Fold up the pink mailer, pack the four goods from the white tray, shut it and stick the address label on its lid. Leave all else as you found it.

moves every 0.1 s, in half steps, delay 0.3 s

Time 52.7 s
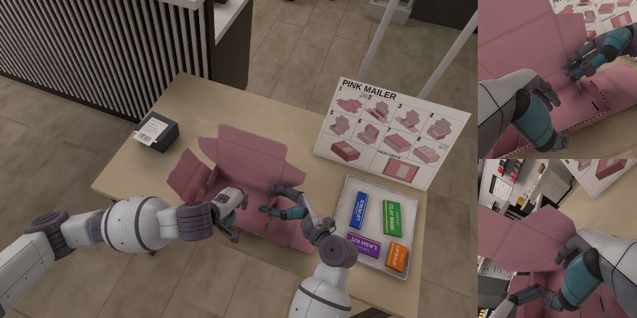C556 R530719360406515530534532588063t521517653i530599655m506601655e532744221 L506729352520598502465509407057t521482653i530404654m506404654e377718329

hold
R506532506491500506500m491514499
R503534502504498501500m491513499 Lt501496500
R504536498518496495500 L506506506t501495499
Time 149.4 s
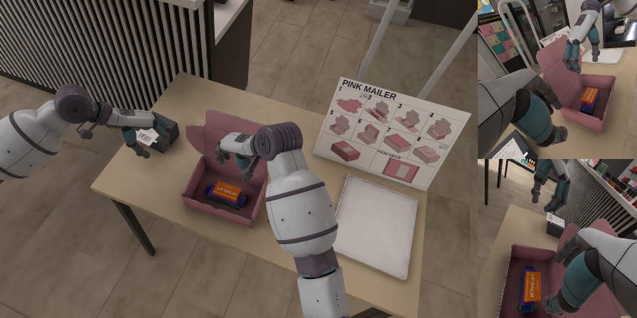C556 R503696376499600499433500574073t522511653i530603654m506605654e554684260 L442695390527595482414516452036t521470653i530413654m506414655e320682321

R522436503497542498500t500504500i500495500m500495500 L494498523480474487500t500492498i500503499m500503499
R521436502497542498500t500504500i500495500m500495500 L496500521478474486500t500499500i500499500m500501500
R519436503499542497500t500504500i500496500m500495500 L496500521478476486500t500502500i500500501m500499500
R518438505499542497500t500504500i500496500m500495500e504462519 L499500523478476486500i500499501
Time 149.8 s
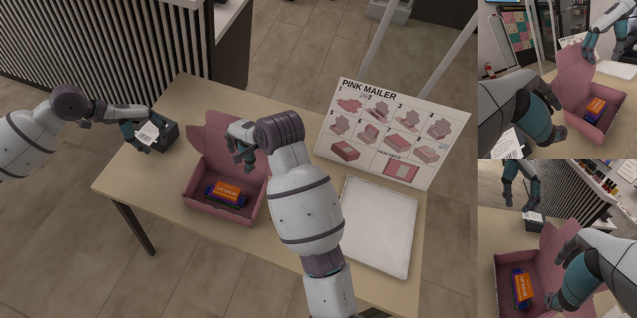C556 R508681376499600497461502592060t522517653i530596654m506598654e557678261 L441693395542587473427514433032t521468653i530415654m506416654e319684319

R519440508498542496500t500504500i500496500m500495500e501458524 L504504527478476486500
R516446520497542498500t500504500i500496500m500495500e491458535 L512508539481476482500
R509460537497542498500t500504500i500496500m500495500 L520512549482478481500
R502480562496538499500t500504500i500496500m500495500 L528518555482478481500
